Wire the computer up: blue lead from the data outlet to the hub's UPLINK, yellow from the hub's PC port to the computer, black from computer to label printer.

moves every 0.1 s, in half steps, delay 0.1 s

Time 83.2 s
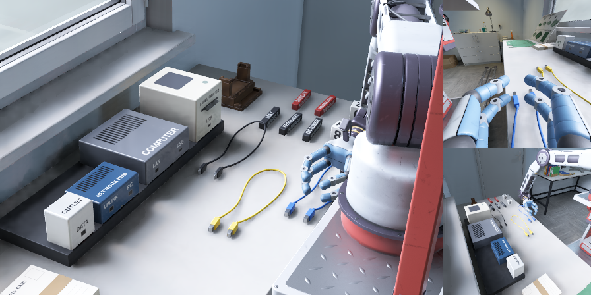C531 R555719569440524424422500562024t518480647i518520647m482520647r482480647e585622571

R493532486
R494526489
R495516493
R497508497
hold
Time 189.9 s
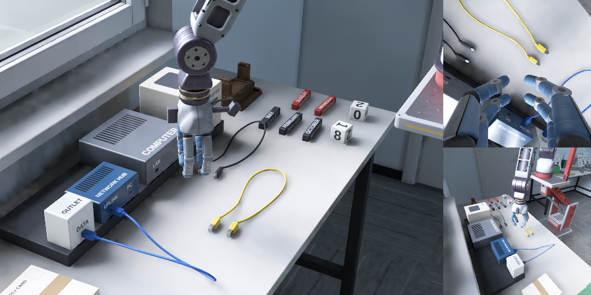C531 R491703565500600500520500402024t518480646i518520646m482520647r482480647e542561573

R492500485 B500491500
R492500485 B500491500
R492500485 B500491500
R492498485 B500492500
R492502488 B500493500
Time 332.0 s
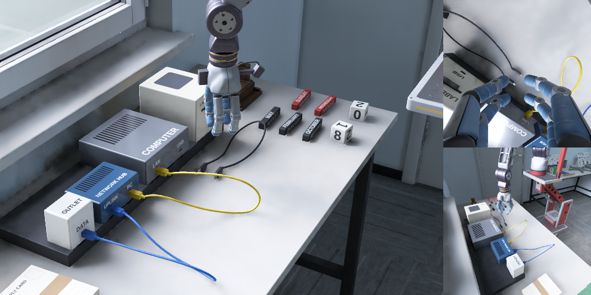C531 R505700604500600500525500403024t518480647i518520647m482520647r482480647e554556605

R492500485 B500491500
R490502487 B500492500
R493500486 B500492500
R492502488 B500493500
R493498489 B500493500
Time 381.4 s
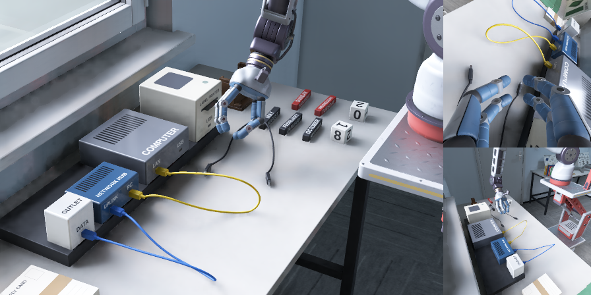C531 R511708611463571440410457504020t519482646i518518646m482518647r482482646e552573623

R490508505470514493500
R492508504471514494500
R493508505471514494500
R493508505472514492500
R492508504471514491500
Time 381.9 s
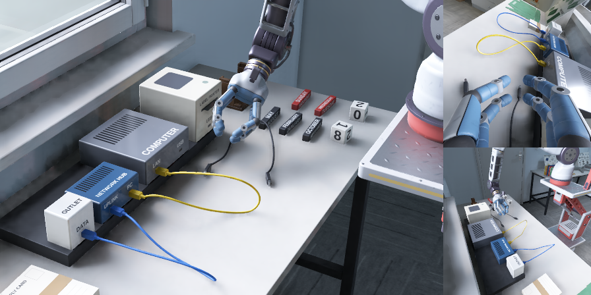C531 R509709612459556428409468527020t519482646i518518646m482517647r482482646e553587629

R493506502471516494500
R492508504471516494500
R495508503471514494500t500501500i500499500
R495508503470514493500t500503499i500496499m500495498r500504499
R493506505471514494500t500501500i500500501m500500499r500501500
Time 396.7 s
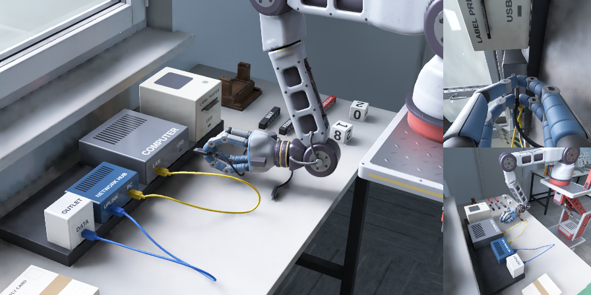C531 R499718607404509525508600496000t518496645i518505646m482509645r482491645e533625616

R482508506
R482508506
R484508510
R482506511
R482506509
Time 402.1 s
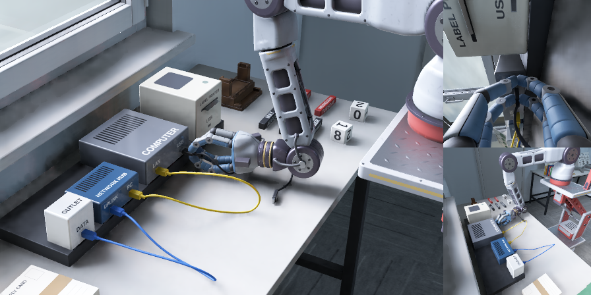C531 R491721611403508525508600496000t518496645i518505646m482509644r482491644e531625614

R497498500
hold
R496498502
hold
R495498503
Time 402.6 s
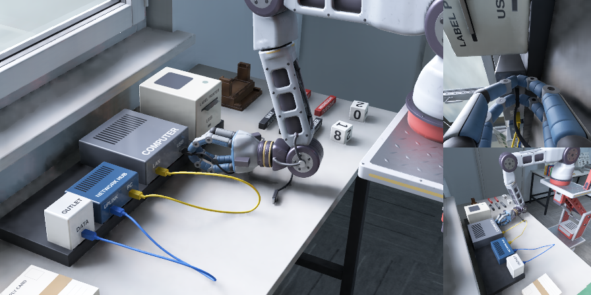C531 R491720611403509525508600496000t518496645i518505646m482509644r482491644e531625614

R495500503
R493500505
hold
hold
R493500502
R492500504
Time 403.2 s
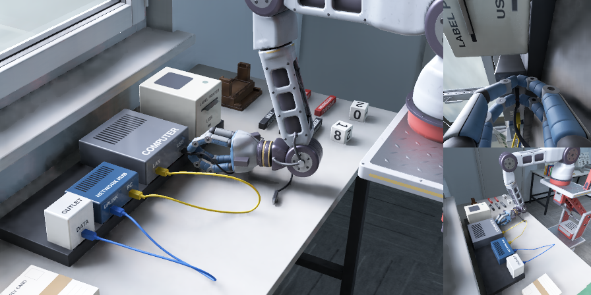C531 R491720611403509524508600496000t518496645i518505646m482509644r482491644e531625614

hold
R492498506
hold
R489498507
hold
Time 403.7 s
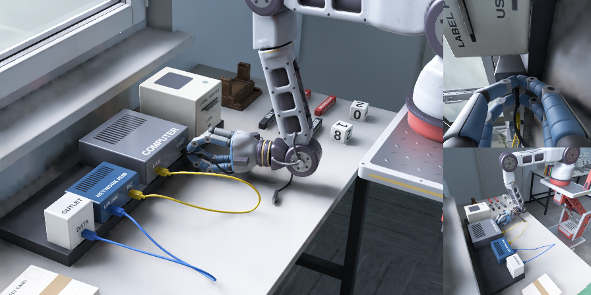C531 R490720611403509524508600496000t518496645i518505646m482509644r482492644e531624614

R489500507
R489500507
R488500508
hold
hold
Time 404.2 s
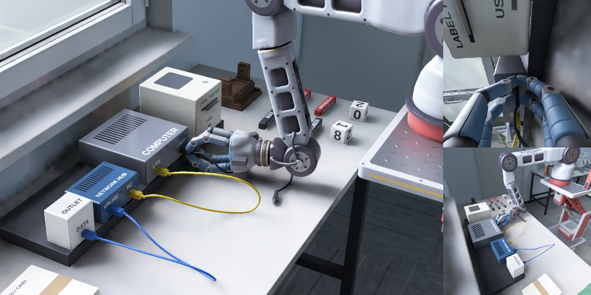C531 R489721612403509524508600496000t518496645i518505646m482509644r482492644e531624614

hold
R490498505
hold
R490498505
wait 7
R492498504
R493498502
R496498502
R497500500
R500500500
hold
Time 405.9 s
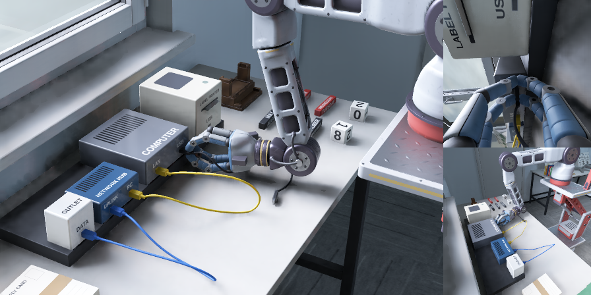C531 R489721612403509524508600496000t518496645i518505646m482509644r482492644e531624614

R500498497
hold
hold
hold
hold
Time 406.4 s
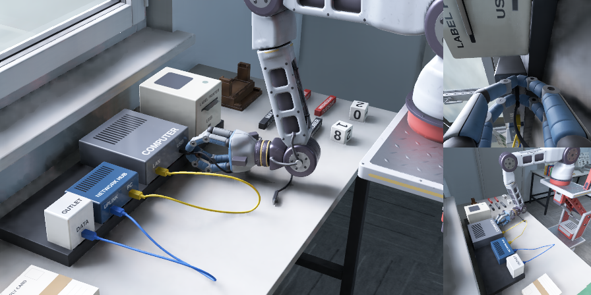C531 R490720612404509525508600496000t518496645i518505646m482509644r482492644e530624614

hold
hold
hold
hold
hold
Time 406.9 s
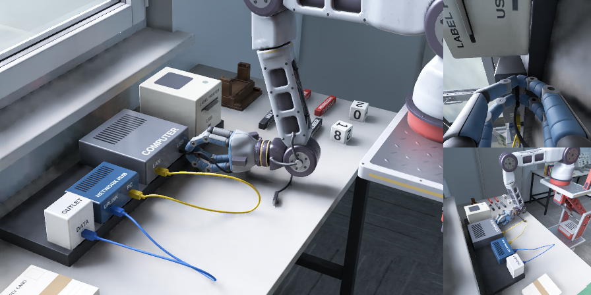C531 R490720612404509525508600496000t518496645i518505646m482509644r482492644e530624614

R501500498
hold
R503500497
hold
hold
R504500498
hold
hold
R503500497
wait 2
R501500498t500529480i500459466m500461471r500539471
R500500500t500516490i500474483m500474486r500526486
R500498500t500497499i500499498m500497499r500503499
Rt500488501i500511501m500507502r500493502
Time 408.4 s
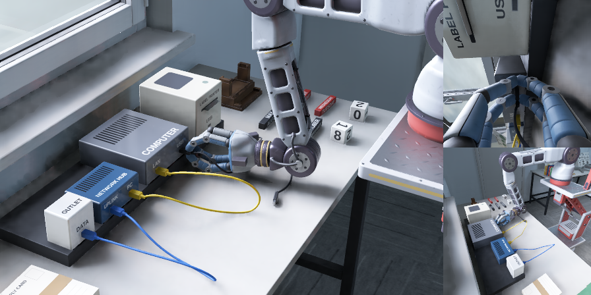C531 R490721612404509525508600496000t518496645i518505646m482509645r482491645e530624614

R500498500m500508502r500492502
Rm500507502r500491502
Rt500497501m500504501r500496501
R502500501m500501500r500499500
R512500510m500499500
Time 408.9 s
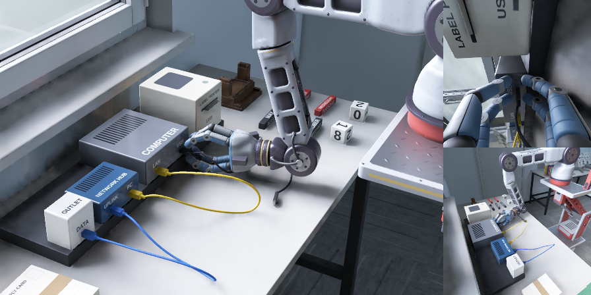C531 R490720612403509525508600496016t518484646i518516647m482517647r482483647e531624614

R526496519
R533488517m500499500
R533474510t500499500i500501500m500500499
R537454497
R539440491m500501500
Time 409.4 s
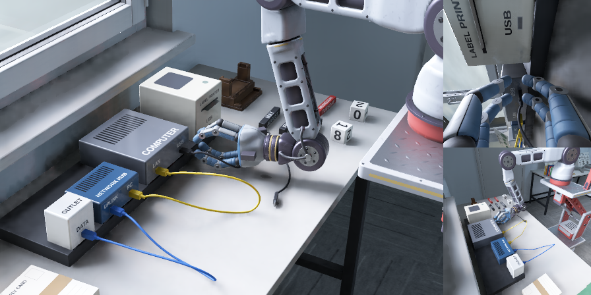C531 R496717615404509525508600496017t518484647i518516647m482516647r482483647e537620621

R526454491
hold
hold
hold
R504498498504496501500
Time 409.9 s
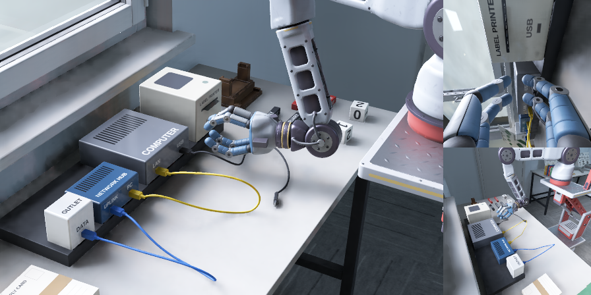C531 R501709613404509525508600496018t518483647i518517647m482517647r482483647e539616623

R508496496510490498500
R514494493514482496500
R515492492518476494500
R519490493521474494500
R521490491521474494500
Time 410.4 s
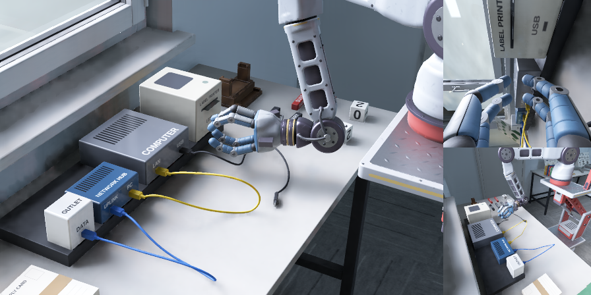C531 R503708612401509514510599508018t518483647i518517647m482517647r482483647e547613630

R521490491519474493500
R519492490519474493500
R518494491522474495500
R519496490523474498500
R519496493521474500500
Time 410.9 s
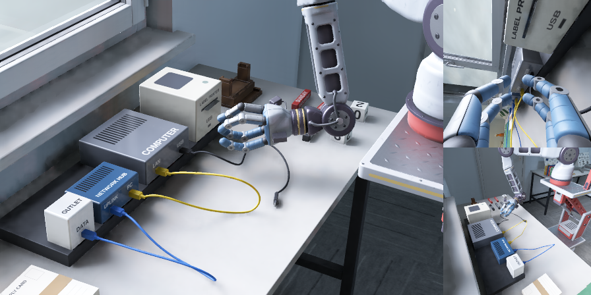C531 R508707609401513494511595528018t518483647i518517647m482517647r482483647e558607636

R521496491520474498500
R519498490520476498500
R519496490521476500500
R516496490521474500500
R518496491521474502500
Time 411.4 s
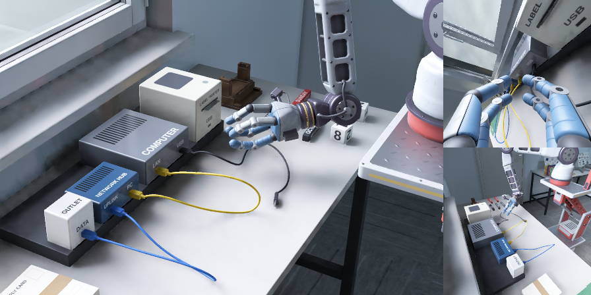C531 R513706606404517476504588547018t518483647i518517647m482517647r482483647e565602639

R516500490520474504500
R518502489520474504500
R515502489520474504500
R516500490520476507500
R518500489520476507500
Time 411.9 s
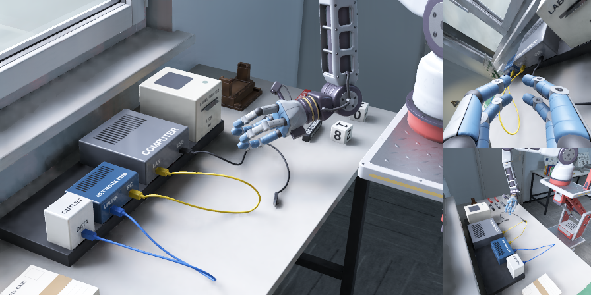C531 R517706603410519461491580560018t518483647i518517647m482517647r482483647e568600640

R518500489520476507500
R516502487520474507500
R516504487519474508500
R516504487518474510500
R515504489518476513500
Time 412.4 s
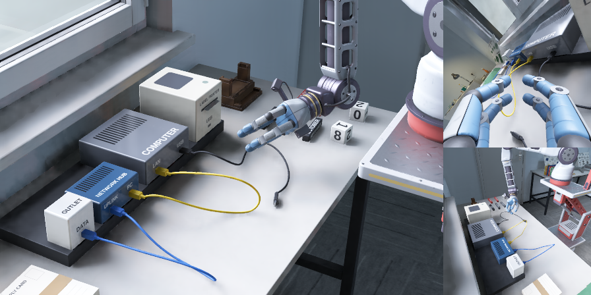C531 R522706599420522445470565569018t518483647i518517647m482517647r482483647e570598641

R515506489518476513500
R514506486517476511500
R514506486517474511500
R514506486518474513500
R516506487517474514500
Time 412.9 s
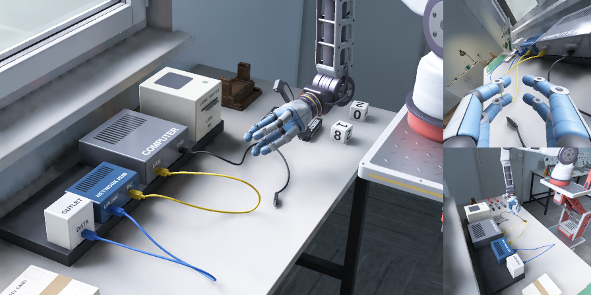C531 R526708595431523432449550569018t518483647i518517647m482517647r482483647e569599640

R515508489515476516500
R513510488513476516500
R514510486513476516500
R514510486514474517500
R514510486514474517500
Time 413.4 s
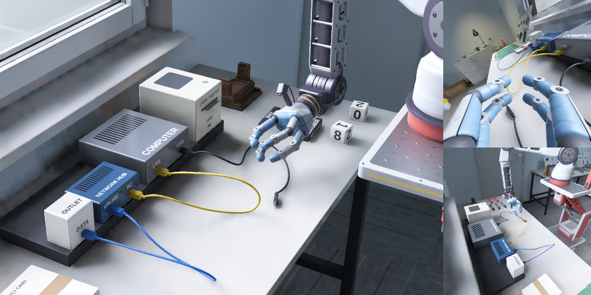C531 R530710592443524421429534562018t518483647i518517647m482517647r482483647e567601640

R512512486511474518500
R513514485510476519500
R513516485510476519500
R512516486510476519500
R512516486510476519500
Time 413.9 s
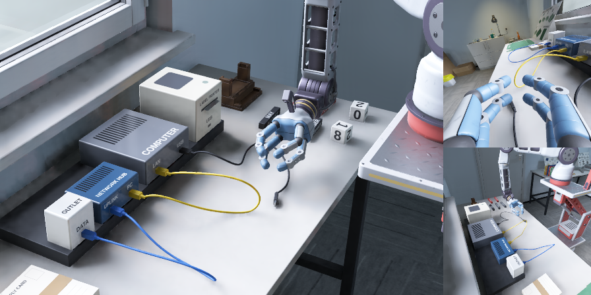C531 R534713588457524413413515547018t518483647i518517647m482517647r482483647e563604638

R512514486507476519500
R510512488506480515500
R508508491504486511500
R504504495503492505500
hold
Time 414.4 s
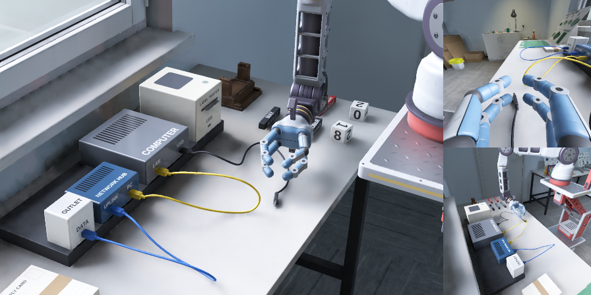C531 R537716585468523408406501533018t518483647i518517647m482517647r482483647e560607637

hold
hold
R498502499
R498506496
R498510493
R498510493
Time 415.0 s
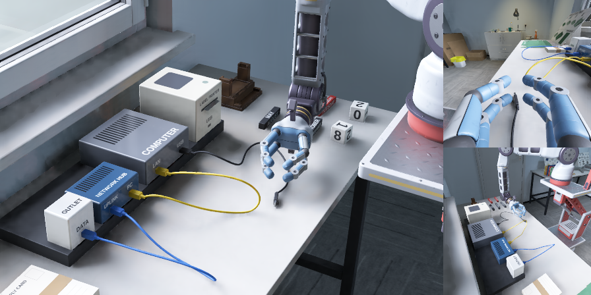C531 R536717585469524408405501532018t518483647i518517647m482517647r482483647e559608637

R500510494502498501500
R501510493
R499510492
R498510493
R500510494
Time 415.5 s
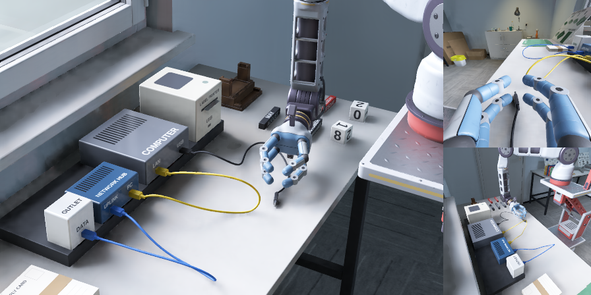C531 R536719583470524408405500531018t518483647i518517647m482517647r482483647e558610636

R500510494500498500500
R498510493
R498510493
R500510494
R500512494
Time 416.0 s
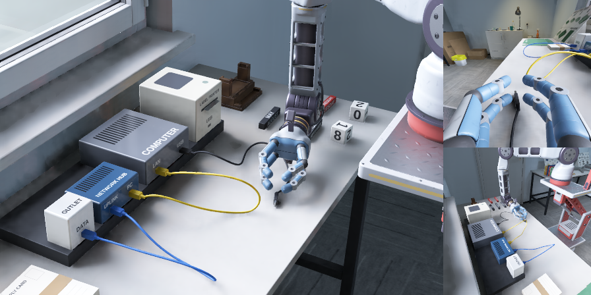C531 R536722581471524408405500530018t518483647i518517647m482517647r482483647e557612635

R500512494
R500512497
R500512497
R500512497
R498510496
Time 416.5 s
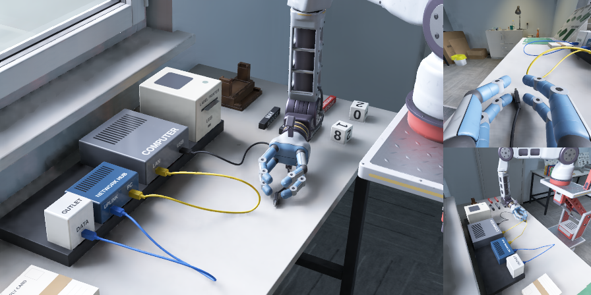C531 R536725580471524408405500530018t518483647i518517647m482517647r482483647e556616635

R498506499
hold
hold
R499502502
Rt500502500i500499500m500498500r500501500
R499504502t500504499i500494498m500494498r500506498
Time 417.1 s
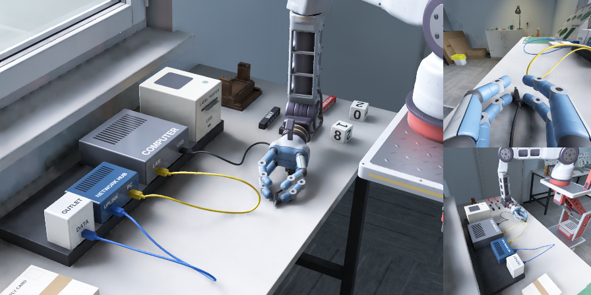C531 R536726580471524408405500530018t518483647i518517647m482517647r482483647e556617635

Rt500501500i500499500m500498500r500501500
Rt500506498i500491497m500491497r500509497
Rt500501501i500500501m500500501r500500501
Rt500504501i500497501m500497501r500503501
Rt500503501i500498501m500503501r500497501
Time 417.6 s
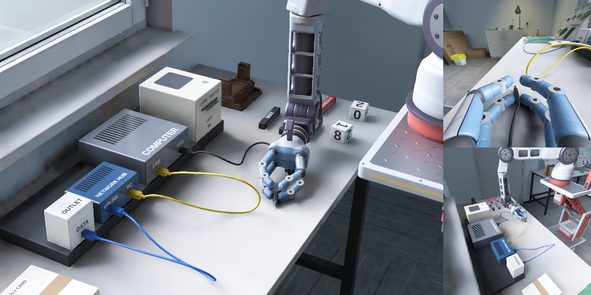C531 R536727580471524408405500530008t518488646i518511646m482512646r482488646e556617635

Rt500505500i500496500
Rt500506500i500495500m500502500r500498500
Rt500505500i500495500
Ri500495500
Rt500509495i500487494m500486495r500514495
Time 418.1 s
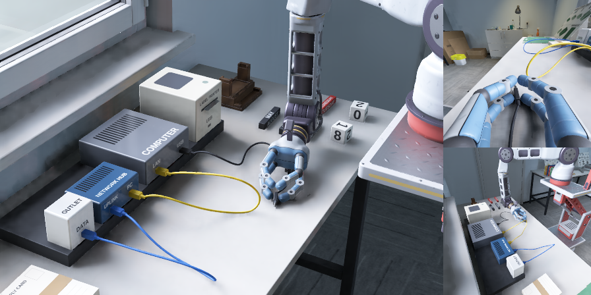C531 R536727580471524408405500530000t518494647i518508647m482514647r482486647e556617635

Rt500521487i500471481m500469483r500531483
Rt500532477i500458465m500456469r500544469
Rt500534474i500455460m500456464r500545464
Rt500533475i500456461m500456465r500544465
hold
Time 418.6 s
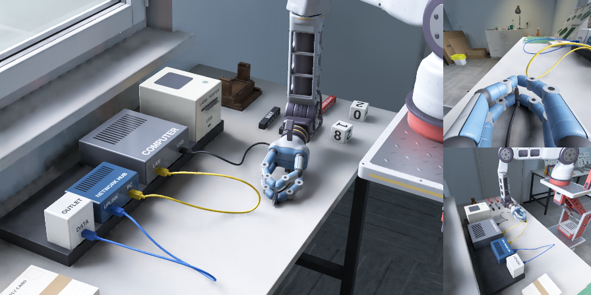C531 R536727580471524408405500530000t518497645i518505646m482509645r482491645e556617635

hold
R500488500
R500476500
R496466505498504496500
R494464508496510492500
R492462512495516488500
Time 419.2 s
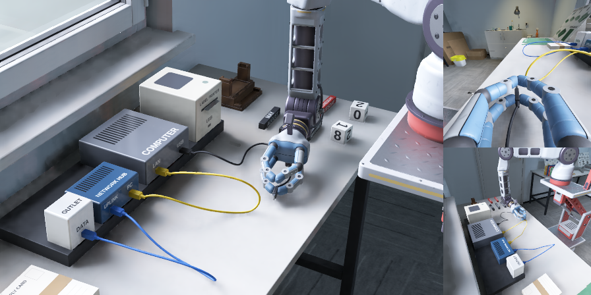C531 R535722581469524408405502532000t518497645i518505646m482509645r482491645e556613635

R492464512494518485500
R493466515494520482500
R493468515494520482500
R491468516493522484500
R491468516493522484500
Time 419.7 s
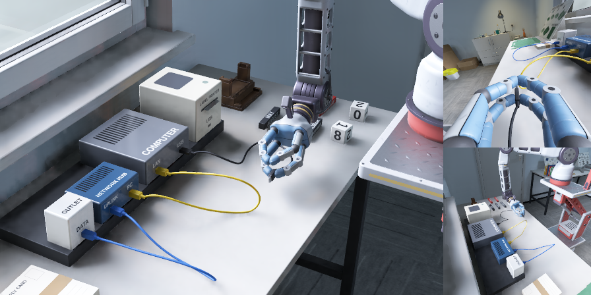C531 R532712585457525414414517548000t518497645i518505646m482508645r482491645e561602637

R491470516493520484500
R493472518493520484500
R491480516490520484500
R491484516489522485500
R489488517488522487500
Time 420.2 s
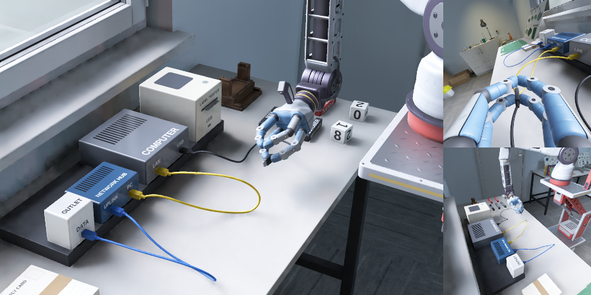C531 R530706589445526420428533561000t518497645i518505646m482508645r482491645e565595638

R490486518490522487500
R492486519490520487500
R492484519489520485500
R492486519488522487500
R490490518488522487500
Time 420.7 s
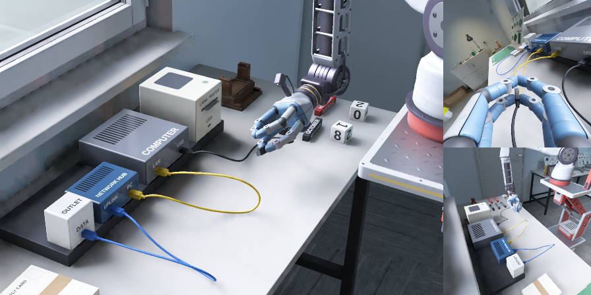C531 R527703594435526429444547569000t518497645i518505646m482509645r482491645e568592639

R492492519486522488500
R492494519486520488500
R493494520486520488500
R492496519485520490500
R494496519485522490500
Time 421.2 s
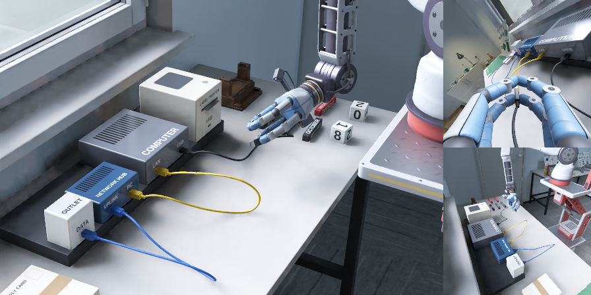C531 R525701599426526438462560570000t518497645i518505646m482509645r482491645e571591639

R493496518485522490500
R494494519486522491500
R493494520486522491500
R496498520484522491500
R496500520482520493500
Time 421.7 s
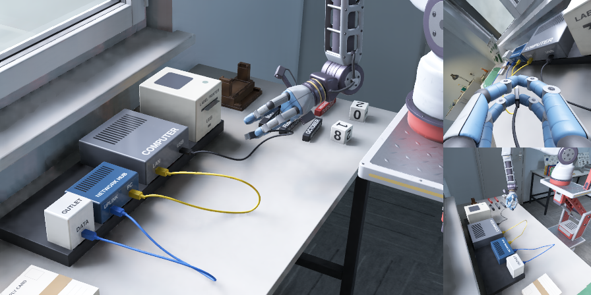C531 R523700604417525450481571567000t518497645i518505646m482509645r482491645e573590640

R496504520484520494500
R496502520484522494500
R497502519484522494500
R497502519484522494500
R496502520484520494500
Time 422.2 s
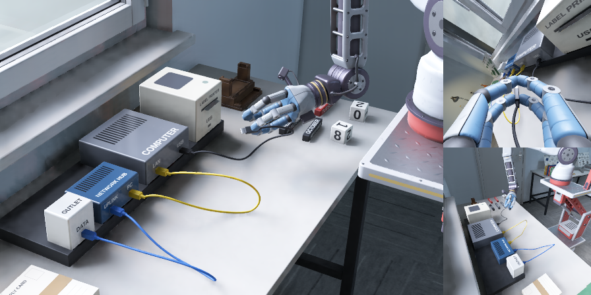C531 R522700609411523461495580559000t518497645i518505646m482509645r482491645e575592641

R496502520483522496500
R496504520483522496500
R496508520483522499500
R496510520483520499500
R498510521482522500500
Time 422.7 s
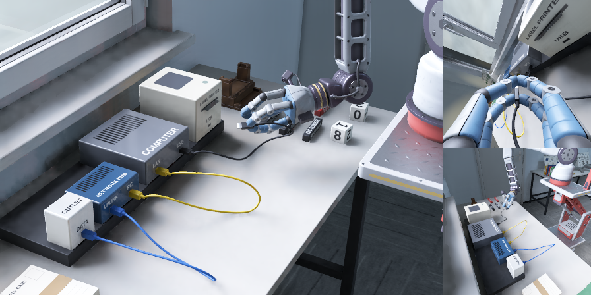C531 R521702614406521474507588547000t518497645i518505646m482508645r482491645e576594642

R498508521482522500500
R500510521483522499500
R500510521484522500500
R500510521483522501500
R498512521483522501500
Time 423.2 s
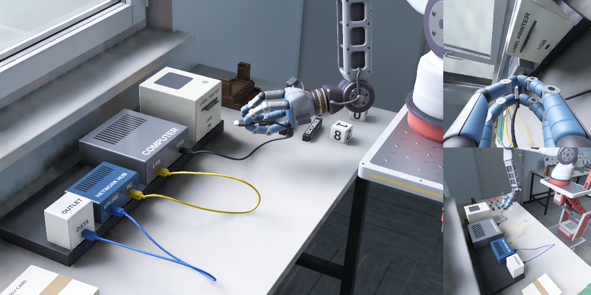C531 R521704620402519489515594531000t518497645i518505646m482508645r482491645e577599643

R499514523483522501500
R499516523482522503500
R502518523483522504500
R500518521483522504500
R502518523485522506500
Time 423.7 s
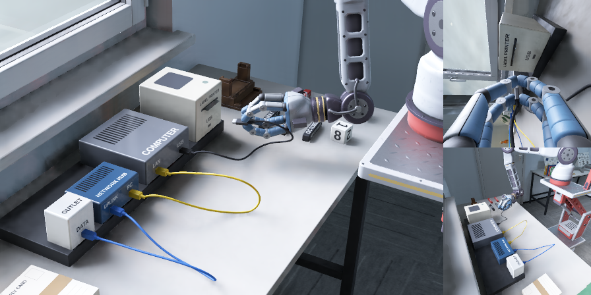C531 R520708626401516505516598513000t518497645i518505646m482508645r482491645e576605644

R500518521482522506500
R502518523485520506500
R499520520486518504500
R497524519487516502500
R494524513490512502500
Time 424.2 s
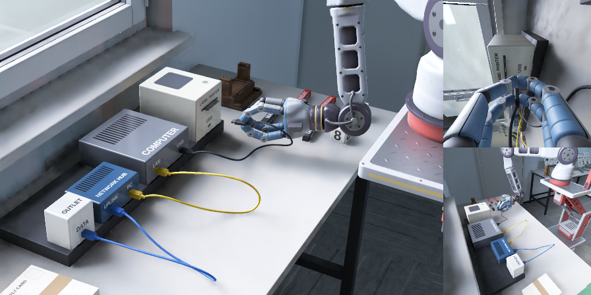C531 R520713633403513520513599496000t518497645i518505646m482508645r482491645e573613643

R492522509
R495514503
R499506502
hold
hold
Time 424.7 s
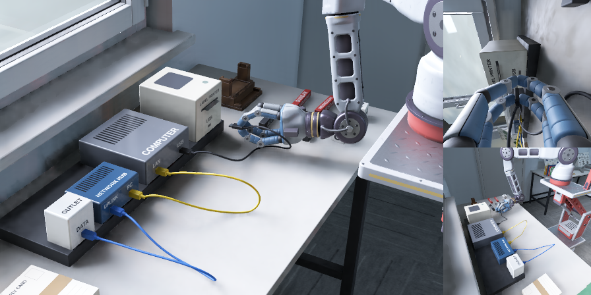C531 R519716634404513523512599494000t518497645i518505646m482508645r482491645e571616642

hold
R496502502502500501500
R492506504
R486508507502500501500
R484508510502500501500
R480508512503500503500
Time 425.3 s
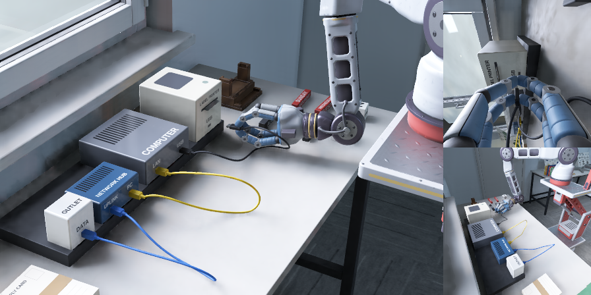C531 R517717635403512523511599495000t518497645i518505646m482508645r482491645e569618642

R481508510
R481508510503500503500
R482508511
R482508511500500503500
R481506510
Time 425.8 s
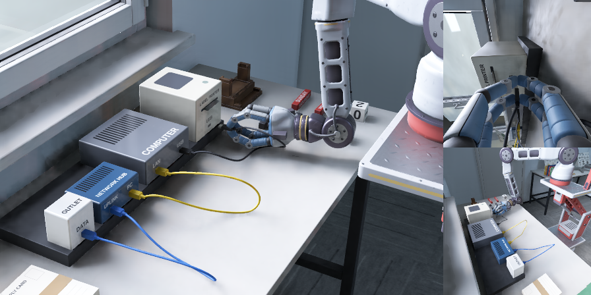C531 R512719638403510523509600497000t518497645i518505646m482508645r482491645e566620640

R481508510
R481508510
R487508510
R489506507
hold
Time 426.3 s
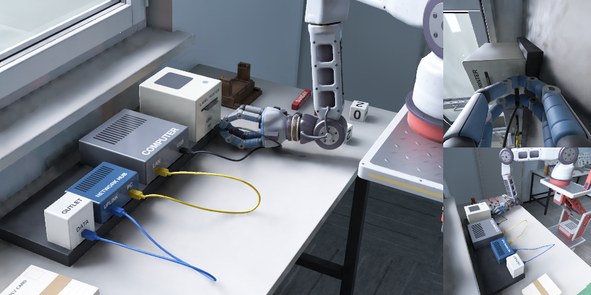C531 R508721640403509523509600496000t518497645i518505646m482508645r482491645e563622639

hold
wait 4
R497498500
hold
R496500502
R497500503
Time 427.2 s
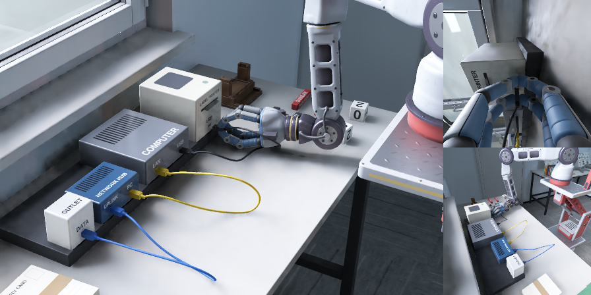C531 R508721640403509523509600496000t518497645i518505646m482508645r482491645e562622638

R497500503
R497500503
hold
R497502500
R496502502
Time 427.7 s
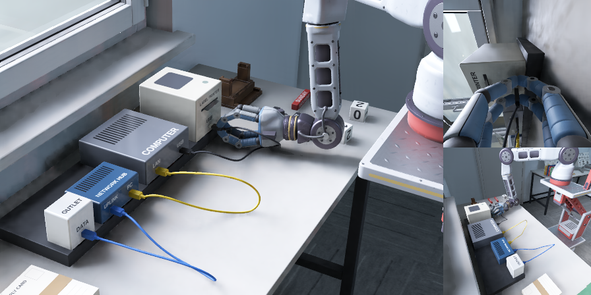C531 R507721641403509523509600497000t518497645i518505646m482508645r482491645e562622638

hold
Rm500457466
R496500502
hold
R495500503
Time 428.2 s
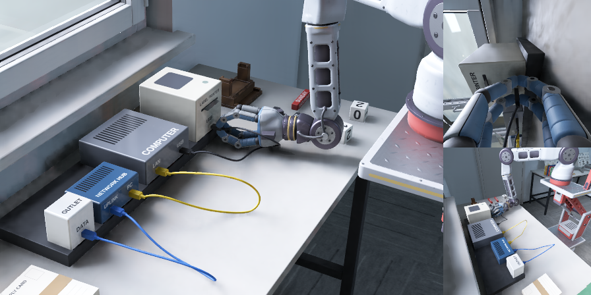C531 R507721641403509523509600496000t518497645i518505646m482508645r482491645e562622638

hold
R495500503
hold
R495500503
R495500503
hold
R492500504
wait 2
